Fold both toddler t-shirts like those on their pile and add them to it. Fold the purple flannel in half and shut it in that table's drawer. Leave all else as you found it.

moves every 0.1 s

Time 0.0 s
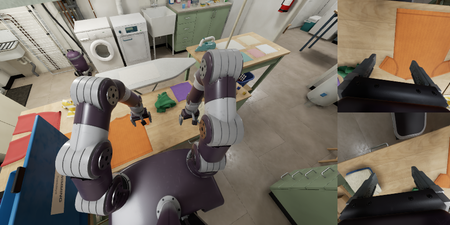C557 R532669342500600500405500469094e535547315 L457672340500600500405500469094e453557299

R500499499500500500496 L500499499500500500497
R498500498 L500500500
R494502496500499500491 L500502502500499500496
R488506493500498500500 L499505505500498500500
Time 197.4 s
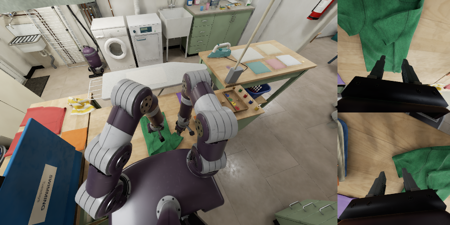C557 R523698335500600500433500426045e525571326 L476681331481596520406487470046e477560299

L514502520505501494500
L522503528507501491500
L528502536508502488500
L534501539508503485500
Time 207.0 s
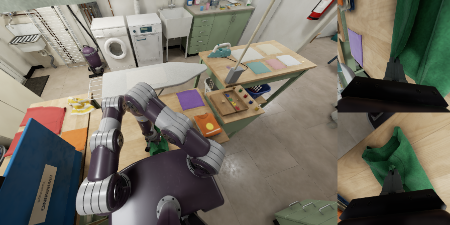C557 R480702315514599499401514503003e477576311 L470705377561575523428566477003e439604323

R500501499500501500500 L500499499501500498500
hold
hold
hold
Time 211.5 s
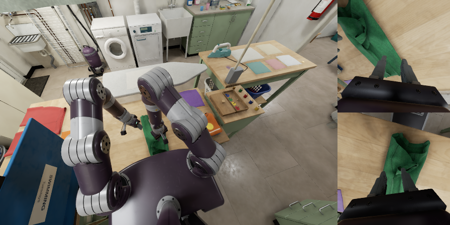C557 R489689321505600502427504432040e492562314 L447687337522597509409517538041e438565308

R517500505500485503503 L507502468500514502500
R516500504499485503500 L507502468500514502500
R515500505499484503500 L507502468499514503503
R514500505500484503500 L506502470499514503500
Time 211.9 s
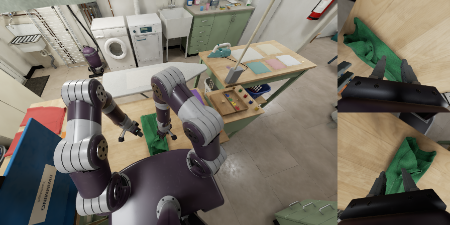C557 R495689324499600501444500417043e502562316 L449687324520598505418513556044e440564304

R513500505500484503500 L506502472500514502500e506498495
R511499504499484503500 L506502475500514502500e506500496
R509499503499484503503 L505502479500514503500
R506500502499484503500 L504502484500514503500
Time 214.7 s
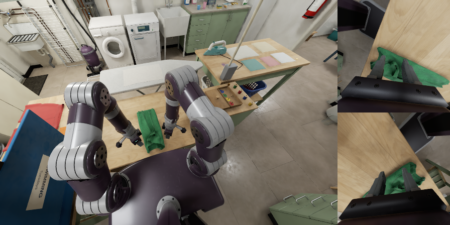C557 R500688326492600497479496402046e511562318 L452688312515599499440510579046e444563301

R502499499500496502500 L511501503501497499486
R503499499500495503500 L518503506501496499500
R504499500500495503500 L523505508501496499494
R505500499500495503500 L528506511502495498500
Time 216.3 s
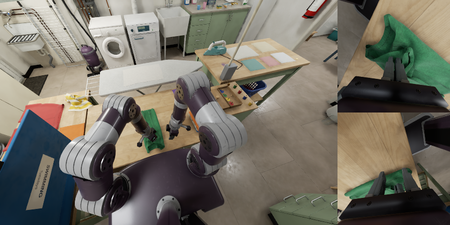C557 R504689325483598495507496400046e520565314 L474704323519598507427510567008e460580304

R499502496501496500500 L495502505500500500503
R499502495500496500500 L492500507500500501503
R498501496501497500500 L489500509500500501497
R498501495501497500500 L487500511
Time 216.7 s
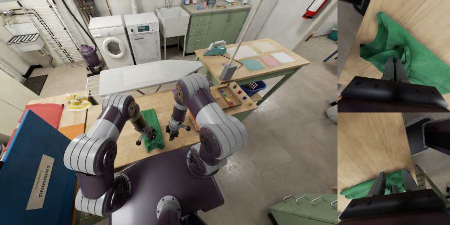C557 R504690324484599495512497401046e520566313 L471705326519598506426510567006e458581307

R497501495501496500500 L485500512500500501500
R496501494500496500500 L484500511
R496501495501497500500 L483500511
R496501495501497500500 L484499510500500501500
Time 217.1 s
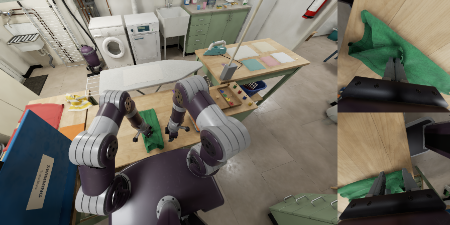C557 R502691322484599495517498401046e519567311 L465705331518598506426510567006e453581311

R496501495501496499500 L486499509
R496501494500496499500 L488499506500500501500
R496502494500497500504 L490499504500500501504
R495502494501497500500 L493495500501502501500
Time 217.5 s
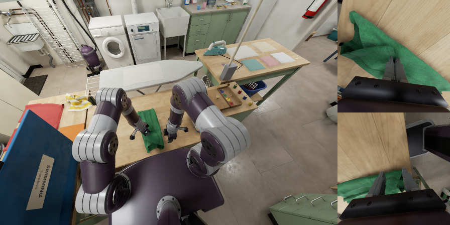C557 R501692320485599495522498402050e517567310 L460705334517598505426509567010e449581314

R495503493 L494491498501504502500
R494503493501498500500 L495485497501504502500
R493504493501498500500 L496483497500504501506
R493504493500497499500 L497484497500505501500
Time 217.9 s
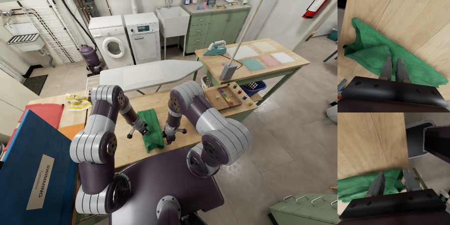C557 R498694318486599496525500403050e515569307 L457700334515599506430507571016e448576313

R493503493500497499500 L498488495500505501505
R494502494 L500494493501506501500
R494501495501499500504 L502498489501507501506
R495501494 L503499483501508501500
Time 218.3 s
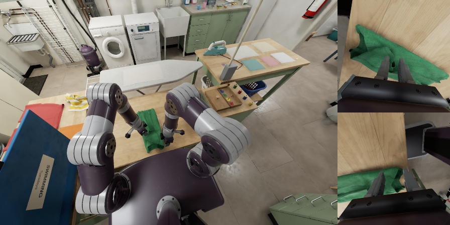C557 R495695315487599496528500404052e512570306 L457697331514599505436505577027e449573310

R494501494 L504499479501509501506e504498491
R494501495 L505500474501509501500
R494502495500499500500 L505500471500508501506
R494502495 L506500469500508501500
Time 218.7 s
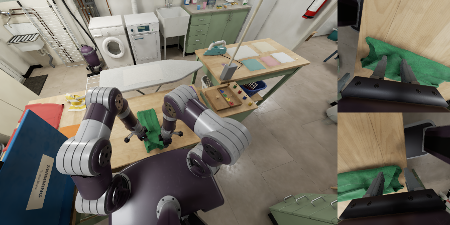C557 R493696313487599496529500404054e510571304 L459697321514599505446503584039e451572304

R495501495500499500500 L506500468501508501506
R496501495 L506500469501508501500
R496501496 L506500470500508501506
R496500497501499500500 L505500473500508501500
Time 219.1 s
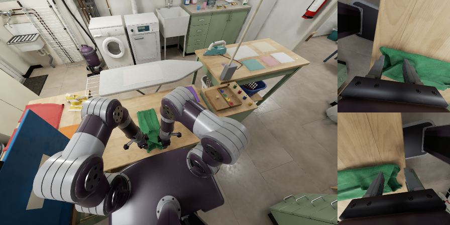C557 R491697312488599496529500404054e509572304 L462697310512599505457501590051e453572293

R497500498501499500505 L504500478500508501506
R498500498500499500500 L503500484500508501500
L502500489500508501500
R500500499500499500497
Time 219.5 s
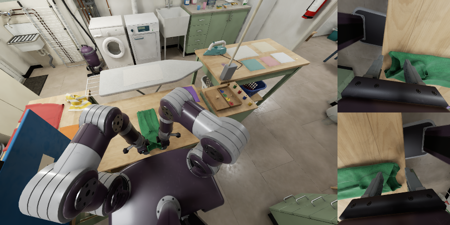C557 R490697312488599496531500405059e508572303 L463697303511599504467500595057e455572287

L500499497500502500500
R500499500 L500499499
hold
hold
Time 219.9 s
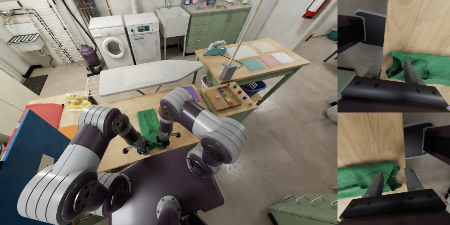C557 R490697312488599496531500405056e508572303 L463697302511599504469500595057e455572287

hold
R500502499501501499503 L501502499500500501503
R499505499501501498496 L501505499500500502495
R499509499501500498500 L501509500500500502500
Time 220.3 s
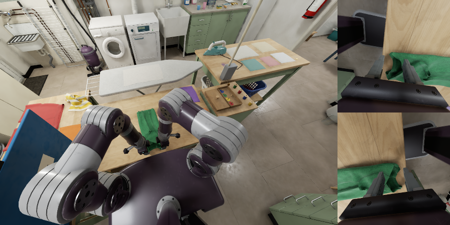C557 R489698311490599497531501405052e507573303 L463699302510599504469500595052e455573287

R499511499502500498500 L501511500501500502500
R499512499502500498500 L501512500501500503500
R499511499502500498500 L501511500500500503500
R499510500 L500510499500500502500
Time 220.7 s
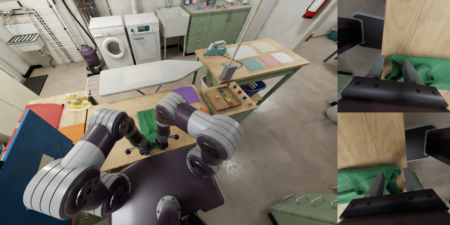C557 R489704311493600500531502405052e504578303 L464704303506600504469498595052e457577288

R500510500501500499503 L500509500501500501503
R500510500501500499500 L500509500501500501503
R500509499502500499495 L500509500501499502496
R500508499 L500509499
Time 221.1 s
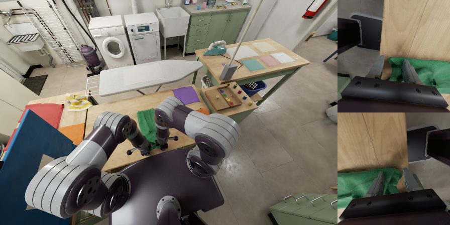C557 R489708311494600501531503405050e503582302 L464708303504600505468497595051e458582287

R500507500502500499500 L501507499501500501500
R500505500 L501505499501501501500
R500503499 L500503500500500502500
R500502499501500500500 L500502500500500501500
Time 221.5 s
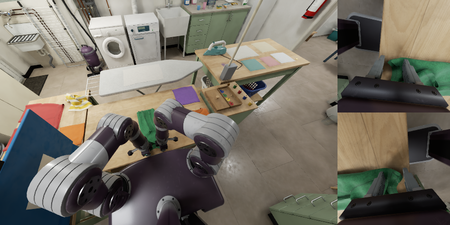C557 R489710312495600503531505405050e502584302 L464710303502600505469496595050e459584287

hold
hold
hold
R500501500499500500492 L500501500500500500492
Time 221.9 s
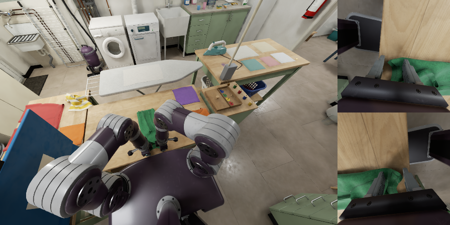C557 R489710312495600504531505405049e502584301 L464710303502600506469495595048e459584287

R500501501499500500490 L500501501500500500485
R500501501499500500493 L499501501499500500500
R500501501499500500490 L499500501499500500493
R500501501
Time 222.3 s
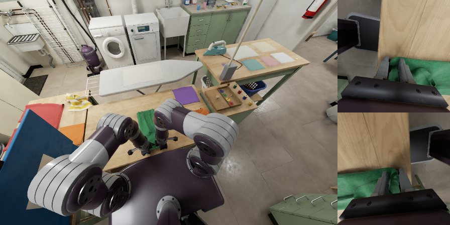C557 R489710312495600503531505405030e502584302 L463710304502600506469495595029e459584288

R500501501500500500490 L500501501499500500493
L500501501
R500501501499500500493 L500501501500500500492
R500501502 L499501502
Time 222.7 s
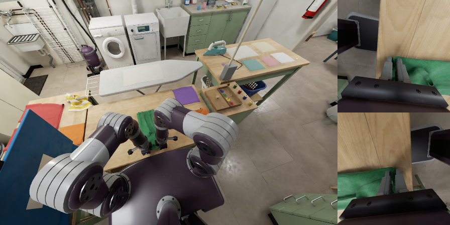C557 R488710313495600503531505405014e502584303 L463710304502600506469495595014e459584289

R500502502500500500494 L499501502500500500494
R500502502 L499501502
R500501502
R500502502 L499501502
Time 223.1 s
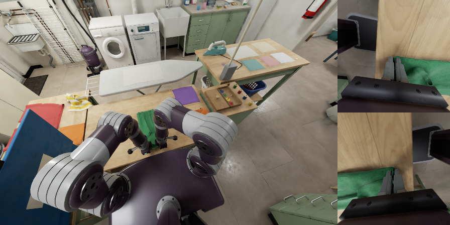C557 R488710314495600504531505405008e502584304 L463710305502600506469495595008e459584290

R500502502
L499501502
hold
hold
hold
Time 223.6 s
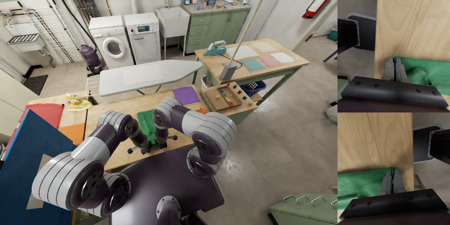C557 R488710314495600504531505405008e501584304 L463710306502600506469495595008e459584290

R500499502499500500500 L500498501499500499500
R500495503 L499494502
R499490504498500500495 L498490504499500499495
R499485504 L498486504
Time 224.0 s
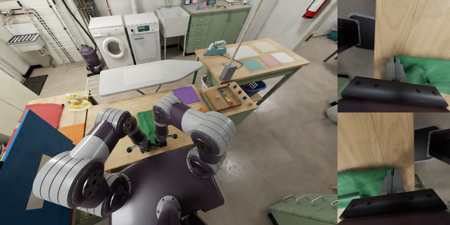C557 R488707315494600501531503405005e501582305 L462707306503600505469497595004e458581291

R499484505499500500500 L498484504499500499500
R498484506499500500500 L498484505499500499500
R497485507499500501500 L497484507499500499500
R497485509499500501500 L497485509
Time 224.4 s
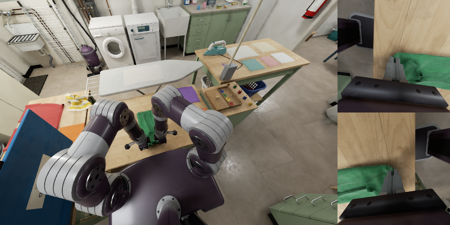C557 R487700318493600500531502405005e500575309 L461700309505600503469498595004e457575295

R497485511499500501500 L496485511500500499500
R496485513 L495485513500500498500
R494486516499500501500 L494486515
R493486518 L493486517499500499500
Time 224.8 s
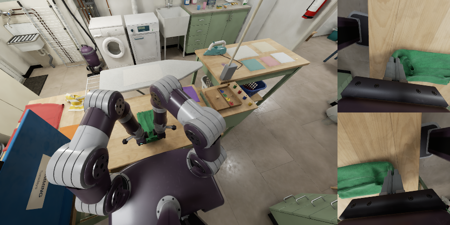C557 R485694324492600498531501405005e499569314 L459694315507600503469499595004e454569300

R494488518499500501500 L494487518499500499500
R494489519 L494489519500500499500
R494490519499500501500 L493491519501500499500
R493490520500500502500 L493491520501500498500
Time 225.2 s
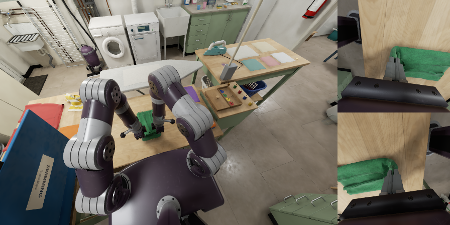C557 R482690332491600496531499405005e497565321 L456690323509600503469500595004e451564306

R492491522500500502500 L493491521
R492492523500500502500 L492492523501500498500
R492492525500500502500 L491493525
R492492526 L491493525501499499500
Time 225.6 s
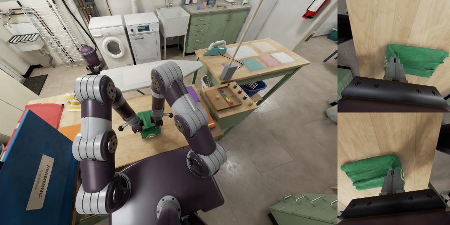C557 R478687342488599496531500405005e499564325 L452687333511599504469500595004e447563308

R492494525500500502500 L491494525501499499500
R492496525 L491496524501500498500
R492499524 L491499524
R491501525500501501500 L491501524501500499500
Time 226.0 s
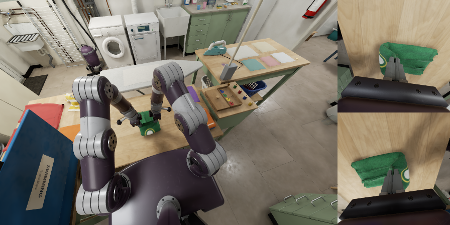C557 R475686352487599495531500405005e501566328 L448686343514599504469500595004e443565310

R492504525500501502500 L491503524501500499500
R492505524 L491504524
R492506524501500502500 L492505524501500499500
R492506523 L492506523
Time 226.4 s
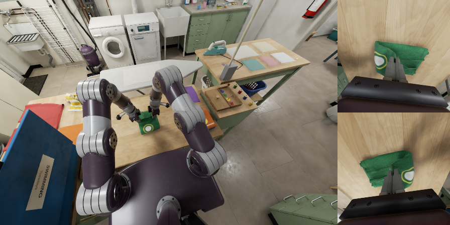C557 R471688363485599495531500405005e501572332 L444688353515599504469500595004e440571313

R492507522500500502500 L492507523501500499500
R493507522 L492508522501500499500
R493508522 L492509522
R493509522 L493510522
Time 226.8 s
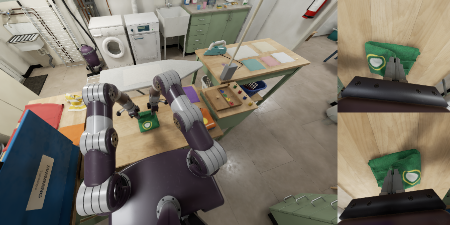C557 R468692372483598494531500405005e500580337 L441692363516599505469501595004e438579317

R493512523 L493512522
R493513523 L492513522
R493513521 L493513521
R494512518 L494512519
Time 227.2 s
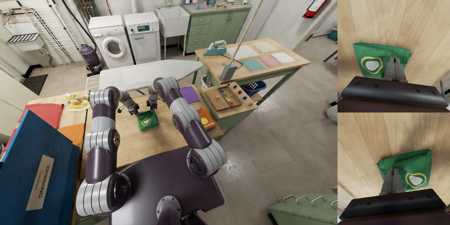C557 R465698381484598494531499405005e500591340 L438698372516599505469501595004e436590320

R496510513 L496509514
R497506508 L497506509
R499502503
R500500500
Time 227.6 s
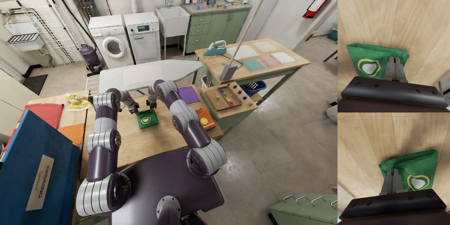C557 R463700385483598495531500405005e499598342 L436700375516599505469500595004e436596321

hold
hold
hold
R501502499500500500507 L500502500
R502504499500500500509 L499505500500500500509
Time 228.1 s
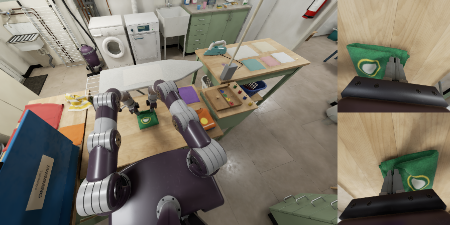C557 R463701385483598495531500405005e499598342 L436700376516599505469500595004e435597322

R502506498 L499506499
R502506499501500500515 L499506500501500500514
R501504499501500500508 L499504500502500500509
R500501500502500501503 L499502499502499501505
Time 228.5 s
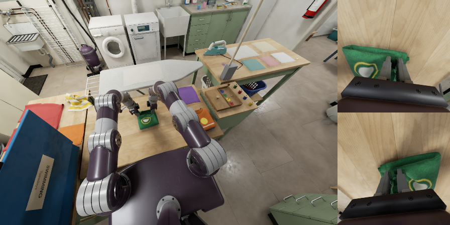C557 R464703384483598495531500405013e499600342 L436703376516598506469499595017e435599322

R500500500503500501500 L500500499502499501500
R500500500 L500500501502500501500
R499500503503501500500 L500500503503500501500
R498501506503501500500 L499500506503499502500
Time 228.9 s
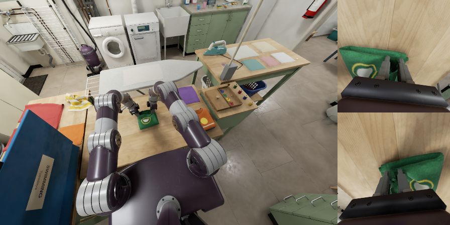C557 R464704385482598499531504405024e499599342 L435704377515598509469496595024e435598322

R497500510504501500500 L497499509503499502500
R497500513504500500500 L496499513503500502500
R496500515504500501500 L495500515503500502500
R496501517504501501500 L495500515503499502500
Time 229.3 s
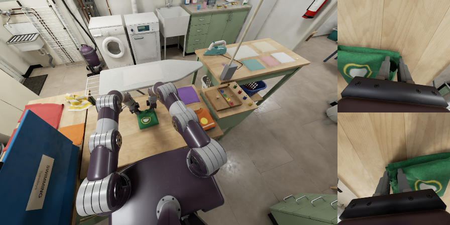C557 R462704391482598504530509405024e499603342 L434704382512598513468491594024e435601322

R496500517504501500500 L495499515503499502500
R497500514504501500500 L495499513504499502500
R498499510504501500500 L496500509504500502500
R499498506 L497498506503500502500
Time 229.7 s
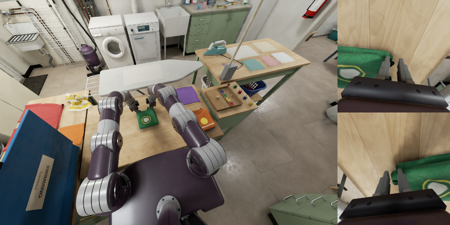C557 R460705397482598509529514405024e499607343 L432704387509598518467486594024e435605323

R500493502502500501500 L498493502502500501500
R501488500 L498488499
R503481498 L498482496
R504477497 L499477495500500499500
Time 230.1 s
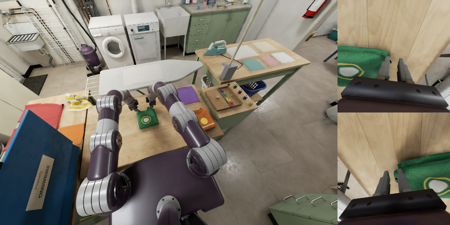C557 R461700398481598511528516405024e499603342 L431700388508598519468484593024e435601322

R504477496500500501500 L499477495
R505481495499500501504 L500481494500500499504
R506487492499500500500 L502488490
R506492488499500499504 L504493485498500500508
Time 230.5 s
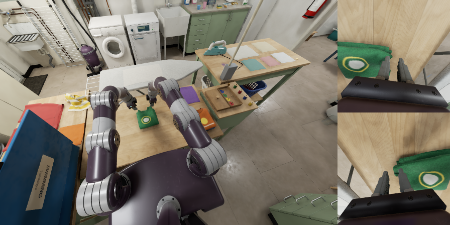C557 R463693396480598510528516405028e501594342 L431693386510598520467484593024e435593321

R507494479498500498500 L508495478
R509495472498499498504 L511495471497500500507
R511495466498499498500 L513495464497500501500
R512495463498500498504 L515496460497500501504
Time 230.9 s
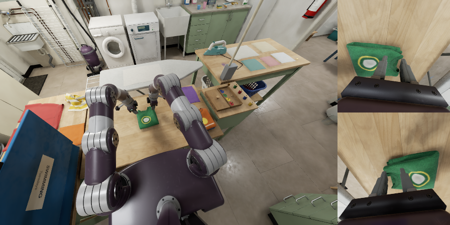C557 R466691386483598508529513405036e501585339 L435691375509598516467487594036e437583318

R513496459498500498500 L516496457497501500500
R513497458498500498504 L516497456497501500504
R512497459497499498500 L516497457497500500500
R511497461497499498504 L515498460497500500504
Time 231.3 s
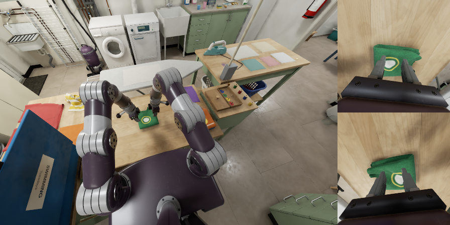C557 R471690370485599506530510405044e501575334 L441690357509599513468490594044e441573314

R510498466 L513498464497501500500
R509499471498500498504 L511499470497501500504
R506499478498500498500 L508499478497500500500
R503499485498500498500 L506499485497500501500
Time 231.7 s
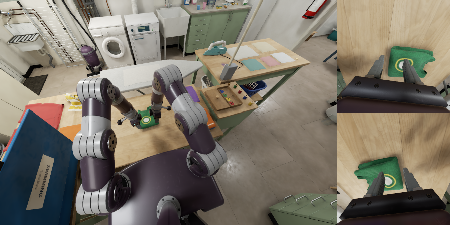C557 R475689358487599503530507405052e500570330 L446689346508599510468493595052e443569312

R502499493
hold
hold
hold
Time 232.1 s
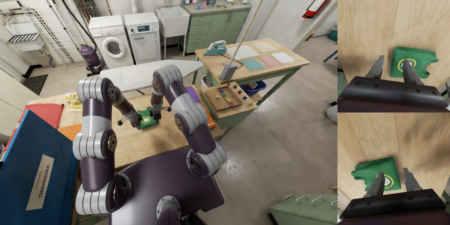C557 R476689356488599502530506405052e500570329 L447689344508599508468495595052e444568311

hold
hold
R499499499
hold
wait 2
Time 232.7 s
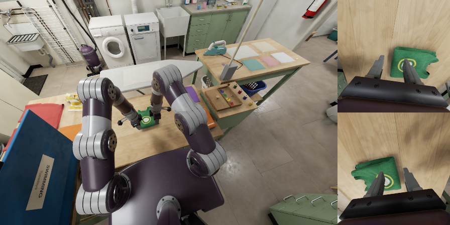C557 R475689356488599502530506405052e500570329 L447689344508599508468495595052e444568311

R499503500501500500500 L501503501501500501500
R497508502502500499500 L501508503502500502500
R495513504503500498500 L501514506502500503500
R494517504503500498500 L500517508502500503500
